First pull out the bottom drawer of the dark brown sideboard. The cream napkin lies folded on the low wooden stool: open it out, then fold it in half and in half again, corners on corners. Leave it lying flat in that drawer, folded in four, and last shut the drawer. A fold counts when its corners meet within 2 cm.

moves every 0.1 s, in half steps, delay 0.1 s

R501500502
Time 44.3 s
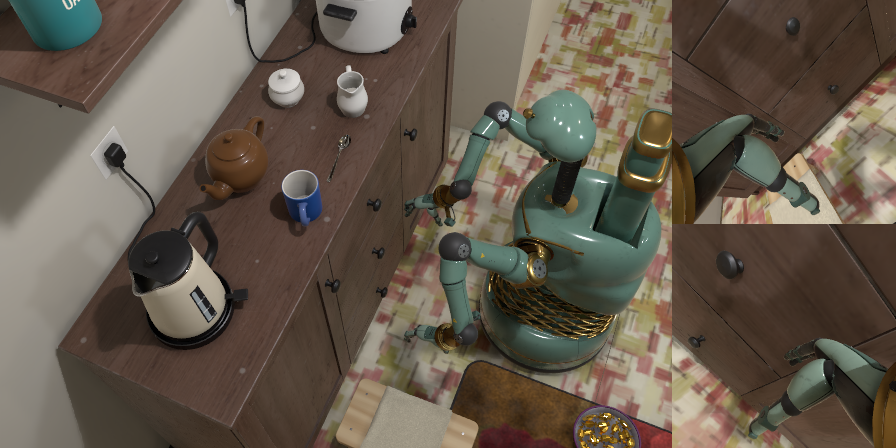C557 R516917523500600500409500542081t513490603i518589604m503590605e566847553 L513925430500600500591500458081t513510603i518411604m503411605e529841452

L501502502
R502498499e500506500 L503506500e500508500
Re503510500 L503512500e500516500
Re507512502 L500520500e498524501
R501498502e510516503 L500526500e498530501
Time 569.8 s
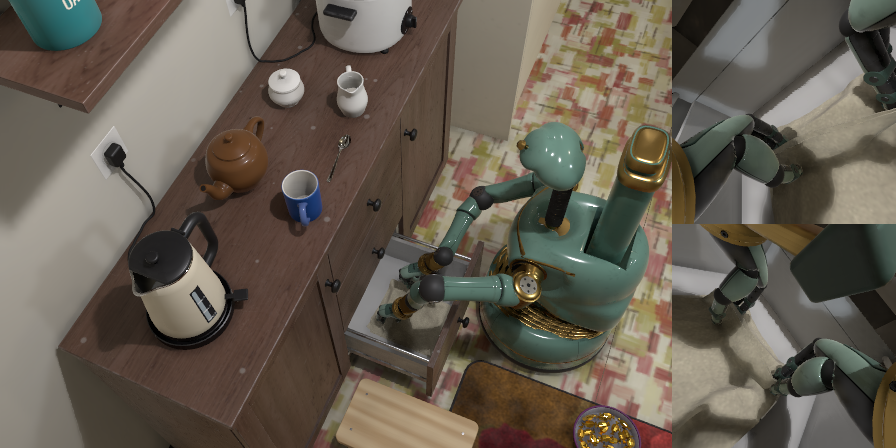C557 R505981503499600499402500521000t511533606i519540605m503543606e561926544 L490986476514599501597486481016t513476604i518446605m503448605e518889452

Lt499496500i500504500m500504500
Lt500496500i500504500m500505500
Lt500496500i500504500m500505500
Lt500496500i500505500m500505500
Lt500496500i500505500m500505500
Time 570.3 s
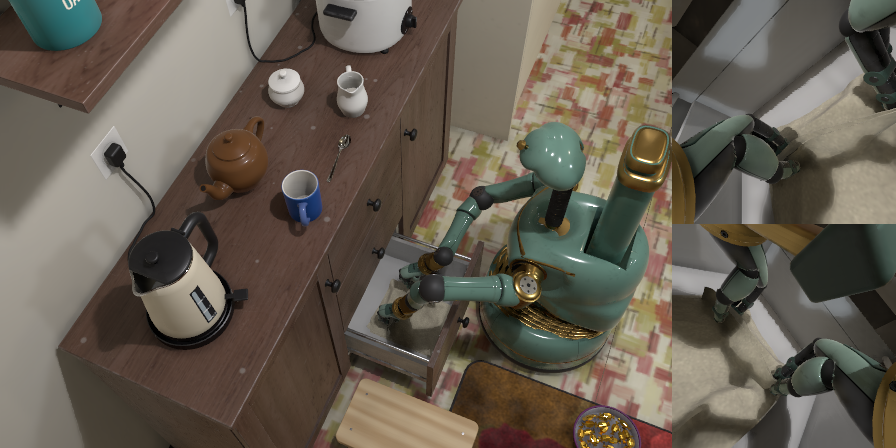C557 R505981503499600499402500521000t511533606i519540605m503543606e561926544 L490986476514599501597486481005t513471604i518452605m503455605e518889452

L500500500t500496500i500505500m500505500
L498500501t500496500i500505499m500504500
Lt500495500i500506499
L498498501t500493499
L497500500t500495498i499503499m501503498
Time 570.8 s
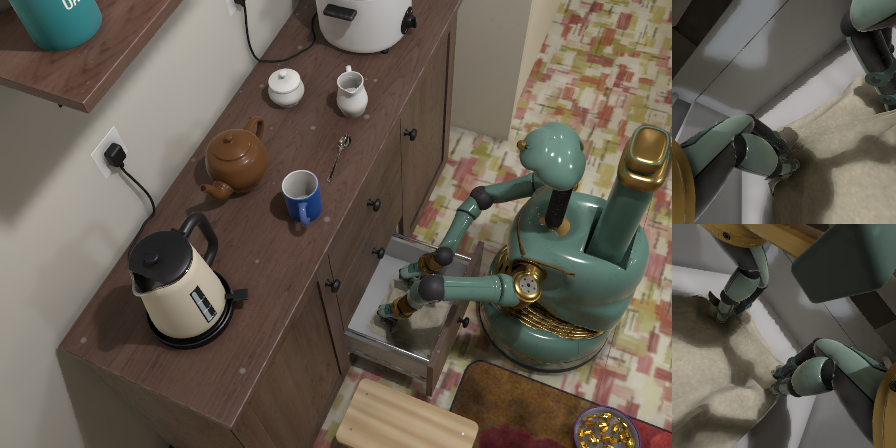C557 R505981503499600499402500521000t511533606i519540605m503543606e561926544 L490986477514599501597486481000t513468605i519457606m503460606e518890452

Lt501490497i498506498m501505498
L498500501t501486495i498509497m501506497
hold
L497498500
hold
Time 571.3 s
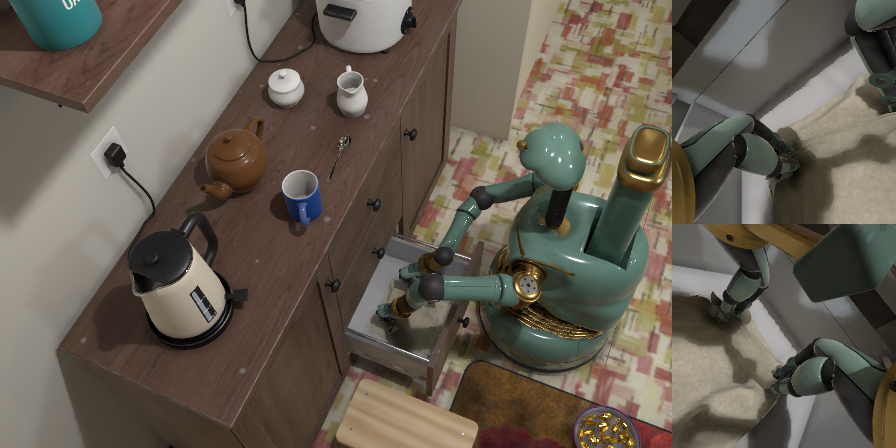C557 R505981503499600499402500521000t511533606i519540605m503543606e561926544 L489986477514599501597486481000t512469605i518458606m503461606e518890452

L498500501
hold
hold
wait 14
R498500501 L499496498
R495502504 L496494501500500503500
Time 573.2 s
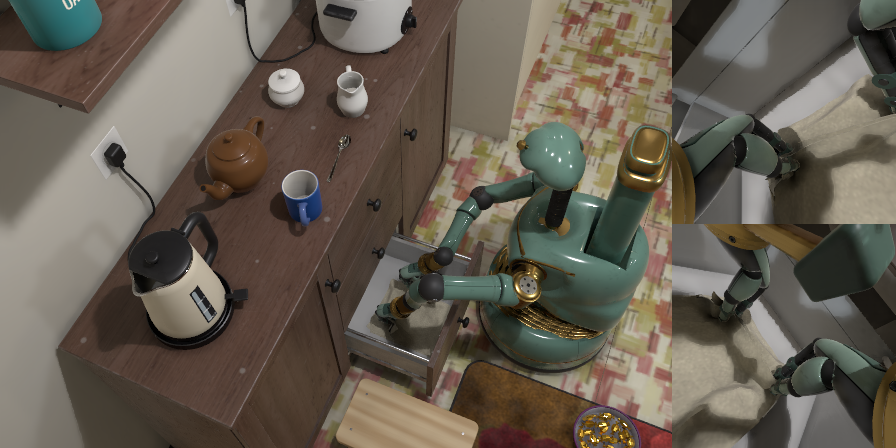C557 R505981503499600499402500521000t511533606i519540605m503543606e561926544 L489986477514599501597486481000t512469605i518458606m503461606e518890453

R491504505500500503500 L492492503501500504500
R488504504501498504500 L490492503501500504500
R488504504 L487494503501500504500
R485504507502500503500 L487494503502500506500
R484506505502500503500 L487496503501500507500
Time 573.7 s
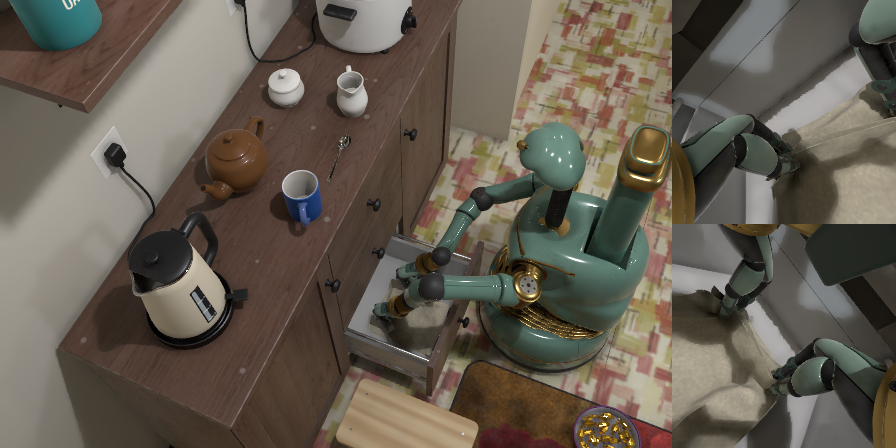C557 R502982504498600499402498520000t511533606i519540605m503543606e561926543 L486985477511599501598489481000t512469605i518458606m503461606e518889453

R485506504501498504500 L487496503499500506500
R488504504 L488498504501500504500
R489502506 L490500503501500504500
R491502505501500502500 L494502502501500504500
R494502502 L496502501
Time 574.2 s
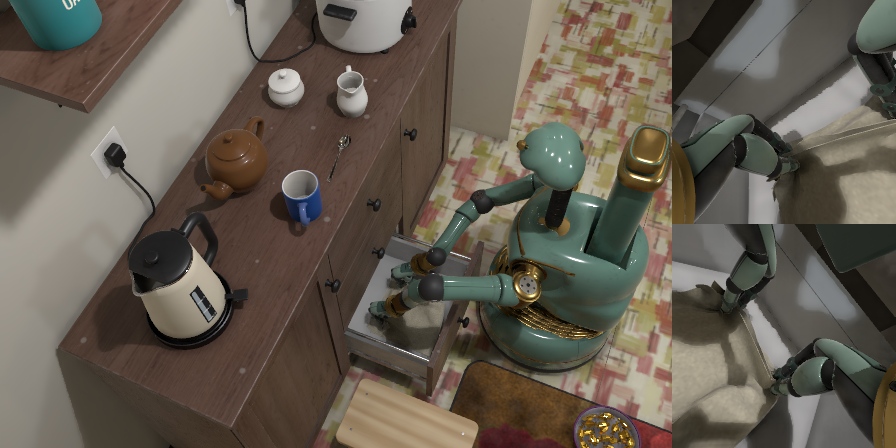C557 R498984506496600500402496519000t511533606i519540605m503543606e561926540 L482984478507600502598494481000t512469605i518458606m503461606e518890453

R498500501501500502500
hold
hold
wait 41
R498502501 L497500502500502503500
R496504501 L494502502501504504500
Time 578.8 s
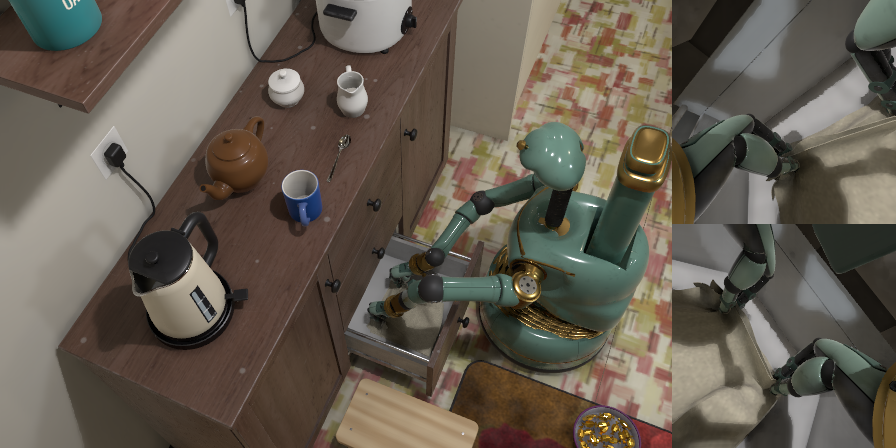C557 R497984506495600501402495519000t511533606i519540605m503543606e561926539 L482985478506600502598495481000t512468605i518458606m503461606e518891452

R494506502 L491504502501506504500
R494506502 L491504502502508506500
R494504502 L492502503502508506500
R497504502 L494502502501506504500
R498502501
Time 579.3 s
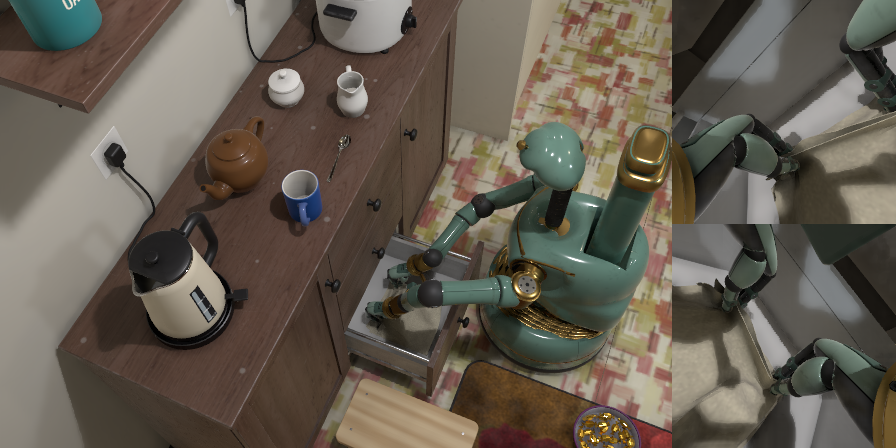C557 R495985506495600501402495519000t511533606i519540605m503543606e561926537 L479986479501600503597500475000t512468605i518458606m503461606e517894450

hold
L500498500
hold
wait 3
L496498501t501488496i499506498m500503498
L490498503t501498498i500497500m500494499
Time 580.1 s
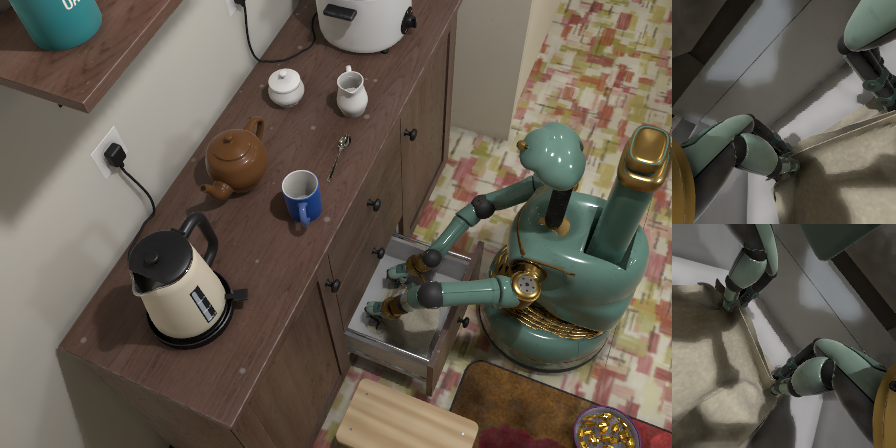C557 R495986506495600501402495519000t511533606i519540605m503543606e561926536 L479986479501600503596500474000t512468605i518458606m503461606e517894450

L488498504t500509499i500487501m500485500
L488496504t500512499i499486500m500482500
L491490502t500513500i499485500
L496482501t500507500i500491499m500492500
L496472501
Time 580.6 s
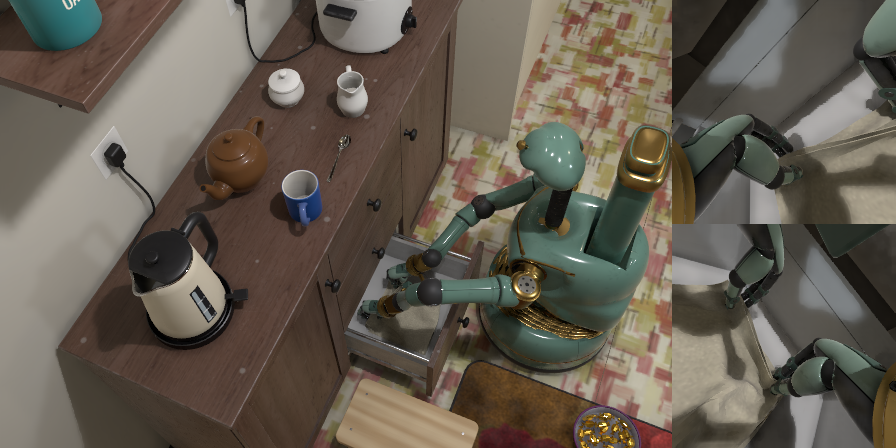C557 R495986506495600501402495519000t511533606i519540605m503543606e561926536 L476985480501600503596500474024t512480604i517443606m503443606e517894452

L496466498500498500500
L495468491499490496500
L498476484498480491500
L500484477498474491500
L500486474498472491500
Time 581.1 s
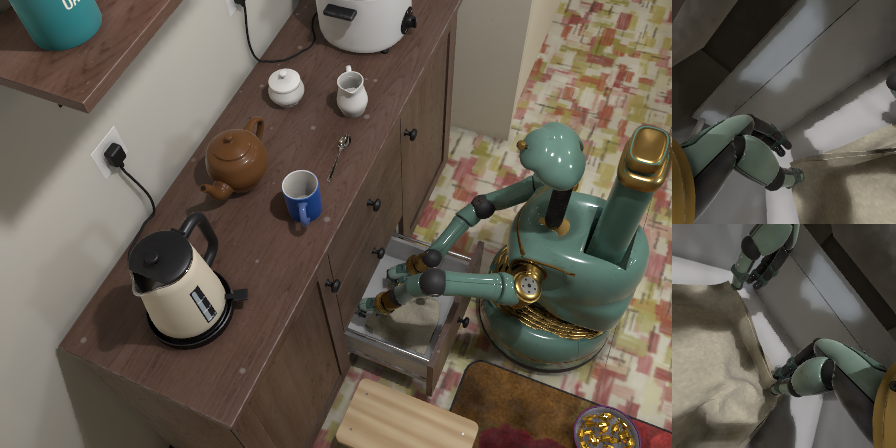C557 R495986506495600501402495519000t511533606i519540605m503543606e561926536 L474977478504600503599496484028t513481604i518440605m503440606e519887455

L500488477498474491500
L499492483499480493500
L500496490499488496500
hold
L502498499
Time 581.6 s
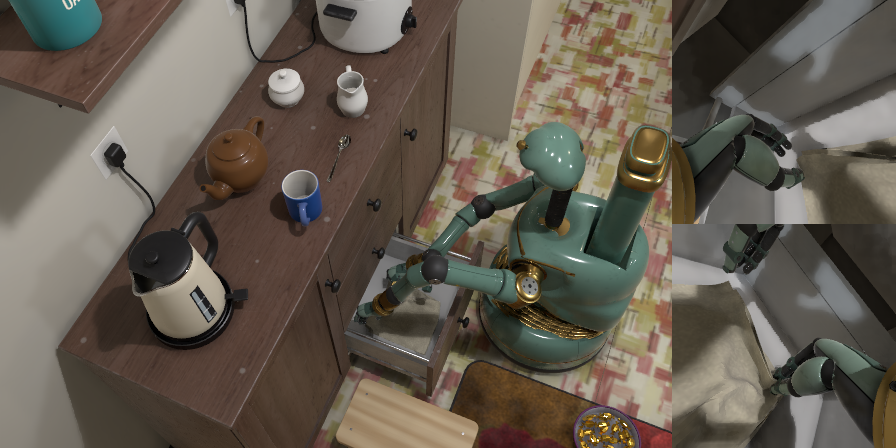C557 R495986506495600501402495519000t511533606i519540605m503543606e561926536 L474975473510599504599490502029t513481604i518440605m503440606e520883462

hold
hold
R498500501t502513496i498494498m501497498
R497498502t502502498i499504500m500505499
R497496502t502490499i500515501m500513499
R497494502t502485499i499514500
